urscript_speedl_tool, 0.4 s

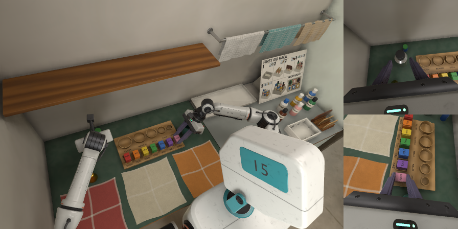R 148 986 604, -45 86 -22, -44 0 90, 37. L -252 839 483, -27 82 51, 88 0 47, 61. Base. Camera 1792, 9 79 61, 99 -12 0

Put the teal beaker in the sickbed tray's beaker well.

speedl(in_tool([0.004, 0.000, -0.007, 0.00, 0.00, 0.00]), a=5) # right
rq_move(151) # right
speedl(in_tool([0.000, 0.000, 0.000, 0.00, 0.00, 0.00]), a=5) # left
rq_move(133) # left
set_base([0.000, 0.000, 0.000])
